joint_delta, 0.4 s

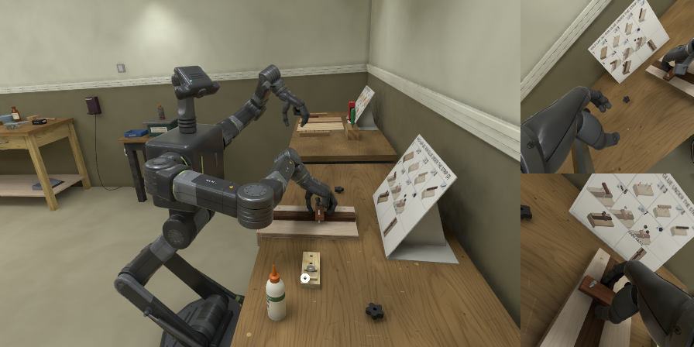R joints 88 16 -86 106 46 -89 83, 482 32 912, 2 0 -100, 100 10 2, 47, tips 15 15 124, 24 77 126, 6 77 125, -10 41 63, -22 40 57. L joints 133 77 -80 124 99 -98 44, 349 312 1161, 0 0 -100, -100 7 0, 49, tips 15 -15 125, 23 -79 125, 6 -79 125, -10 -40 66, -21 -39 60. Torso joints 248. Base. Camera 593 -993 1466, -28 89 -37, 96 27 -7

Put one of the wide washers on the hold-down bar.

R510500497500509501503501t500500500i500500500m500499500r500499502l500500502 L501500500499501499500499t500500500i500500500r500500500l500500500 B500500500
